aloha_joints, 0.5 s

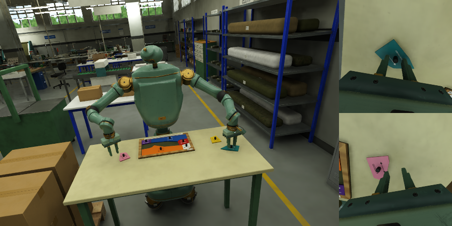R joints 41 58 -45 104 101 -112 43, 428 -352 59, -1 0 -100, 48 -87 0, 34. L joints 50 50 -48 75 96 -105 60, 501 418 28, -1 0 -100, 20 -98 0, 34. Torso joints 368. Base. Camera 1559 -68 768, -92 9 -39, 13 99 -9
[0.870, 0.879, -0.836, 1.311, 1.682, -1.839, 1.043, 0.31, 0.715, 1.018, -0.786, 1.823, 1.764, -1.955, 0.742, 0.31, 0.368, 0.000, 0.000, 0.000]

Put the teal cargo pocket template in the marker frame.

[0.858, 0.859, -0.836, 1.278, 1.650, -1.805, 1.009, 0.31, 0.717, 1.016, -0.787, 1.821, 1.764, -1.956, 0.743, 0.31, 0.368, 0.000, 0.000, 0.000]
